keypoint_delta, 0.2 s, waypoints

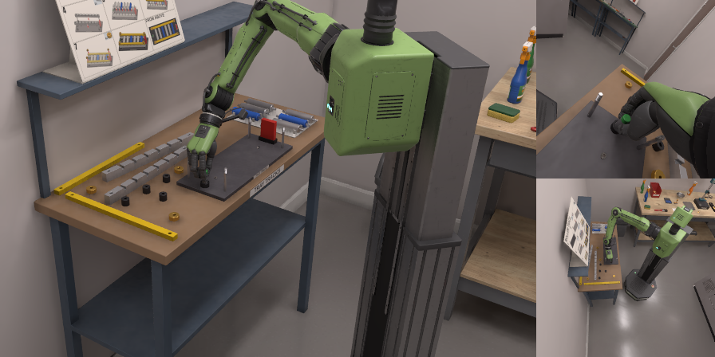R -132 920 1651, 2 100 -8, -44 -6 -90, 6, tips 15 36 124, 24 60 126, 6 55 123, -10 43 56. Base. Camera 964, 2 49 87, 100 -5 0

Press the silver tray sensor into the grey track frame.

R500498499505500508497499489t500495500i499506500m500506500r500499500 B500500500
